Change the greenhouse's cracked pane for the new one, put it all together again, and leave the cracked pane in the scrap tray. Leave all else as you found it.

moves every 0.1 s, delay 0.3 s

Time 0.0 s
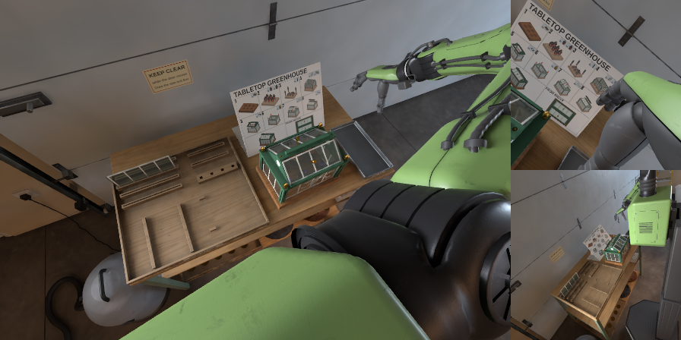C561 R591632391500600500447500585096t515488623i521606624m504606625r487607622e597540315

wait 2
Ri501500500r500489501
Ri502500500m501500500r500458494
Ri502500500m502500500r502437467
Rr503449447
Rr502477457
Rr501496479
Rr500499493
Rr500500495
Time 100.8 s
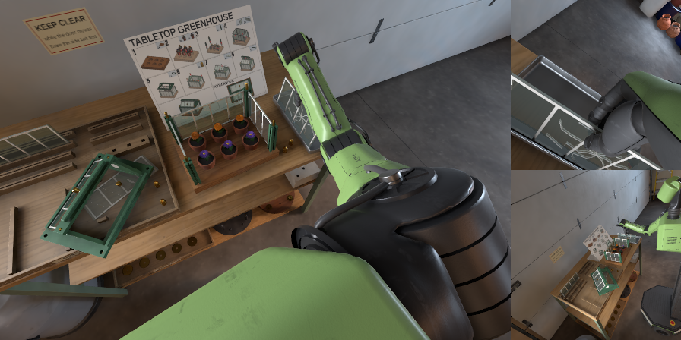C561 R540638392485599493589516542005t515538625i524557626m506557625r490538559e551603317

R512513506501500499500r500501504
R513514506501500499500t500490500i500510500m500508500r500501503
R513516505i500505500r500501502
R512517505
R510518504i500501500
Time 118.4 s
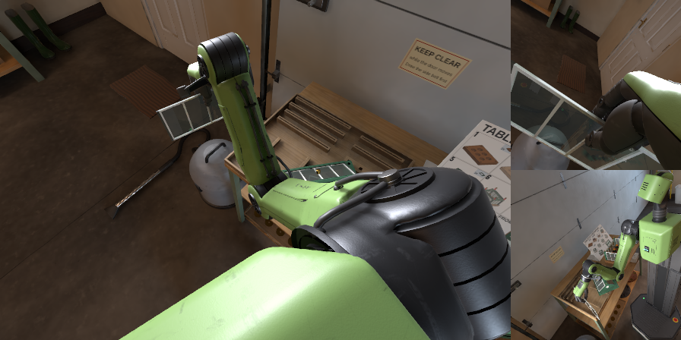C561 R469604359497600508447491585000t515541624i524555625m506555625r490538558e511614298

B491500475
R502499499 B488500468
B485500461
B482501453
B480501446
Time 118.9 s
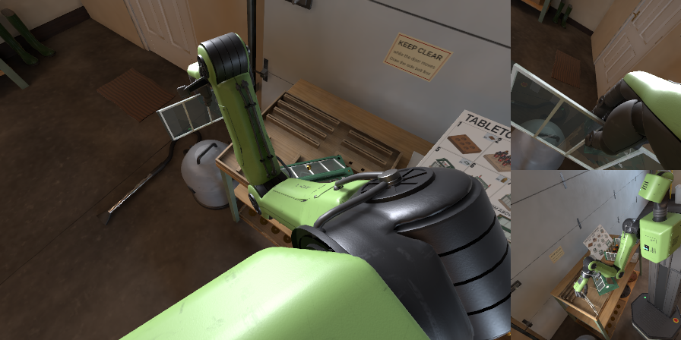C561 R469604359497600508447491585000t515541624i524555625m506555625r490538558e511614298

R501499499 B477501440
B475501435
R501499499 B474501429
B473502425
B472502422
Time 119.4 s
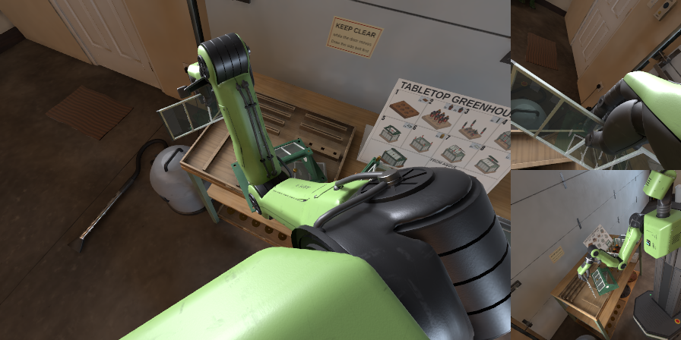C561 R469604359497600508447491585000t515541624i524555625m506555625r490538558e511614298

B471502421
B471502420
R500499500500501500500 B471502419
B472502420
B472502422
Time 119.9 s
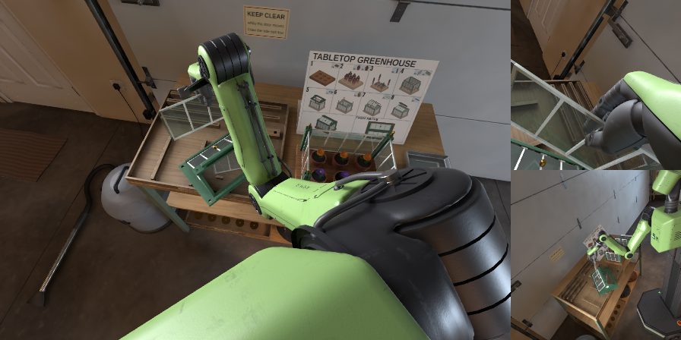C561 R469604359497600508448491585000t515541624i524555625m506555625r490538558e507614299

B473502424
B475502428
B477502433
R499500500 B478502439
B480501446
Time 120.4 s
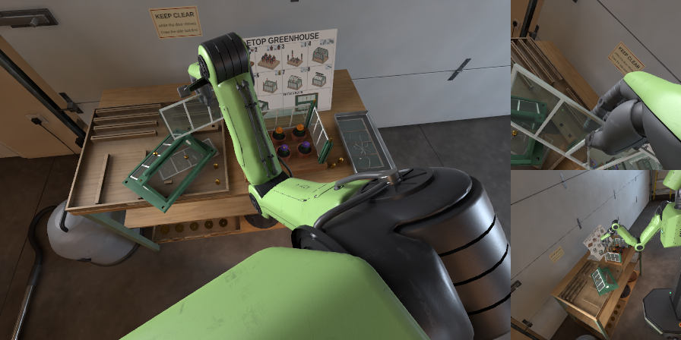C561 R469604359496600508448491585000t515541624i524555625m506555625r490538558e511614298

B483501453
B486501459
R499500500 B488501466
B491501474
R499500500 B495501483
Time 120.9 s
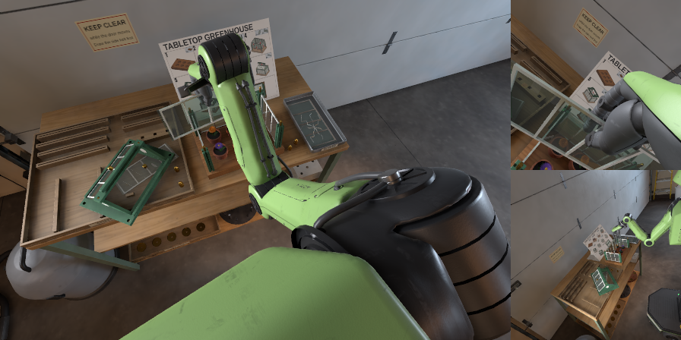C561 R469604359496600508448491585000t515541624i524555625m506555625r490538558e511614298

R498500500500499500500 B498501491
B500501488
B501501477
R501499500500500500500 B501501469
R502499500 B500501475
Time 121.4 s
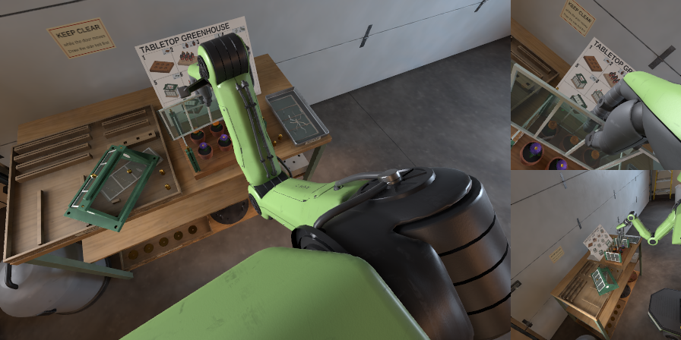C561 R469604359496600508447491585000t515541624i524555625m506555625r490538558e511614298

hold
hold
hold
hold
hold
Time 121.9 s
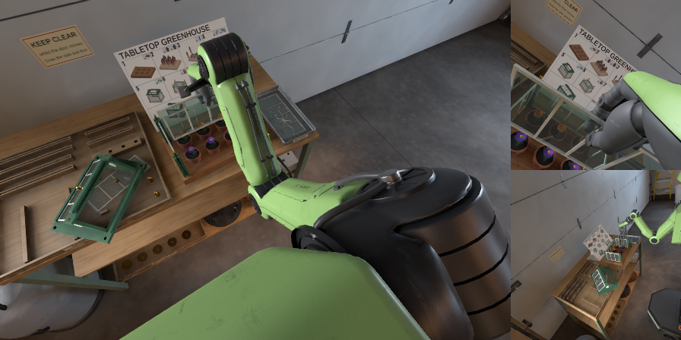C561 R469604359496600508447491585000t515541624i524555625m506555625r490538558e510614298

hold
hold
hold
R499512499 B500500500
R500524498
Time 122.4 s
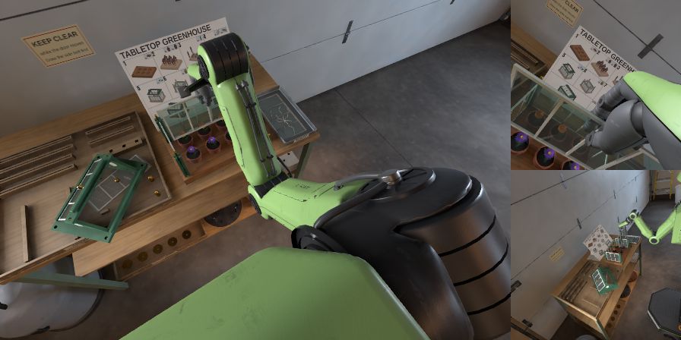C561 R469604359497600508448491585000t515541624i524555625m506555625r490538558e511614298

R500527498
R500522499
R500513499
hold
R500500500
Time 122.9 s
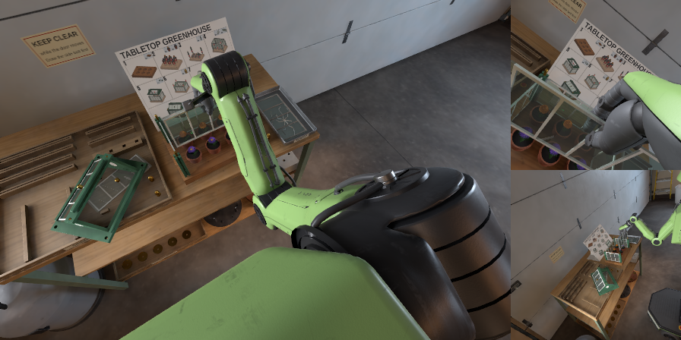C561 R469614359496600508447491585000t515541624i524555625m506555625r490538558e514619292

hold
hold
R500500500
R500502500
R500507500
R500512500
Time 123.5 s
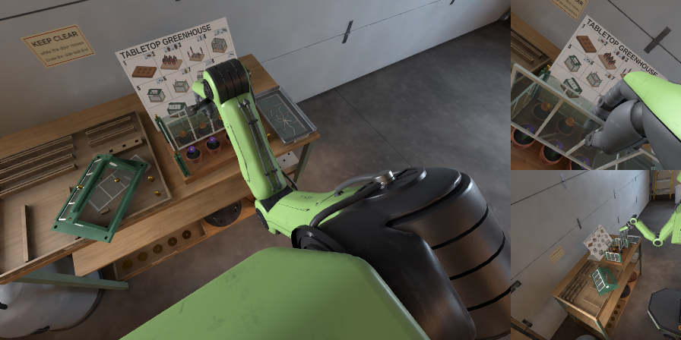C561 R469615359496600508447491585000t515541624i524555625m506555625r490538558e515619291

R500513500
R500512499
R500512499
R500511499
R500507500
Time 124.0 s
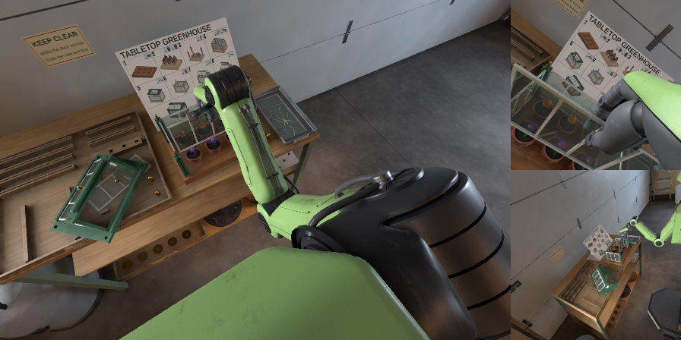C561 R469620359496600508447491585000t515541624i524555625m506555625r490538558e517621288

hold
hold
R500502500
R500498500
R500495500
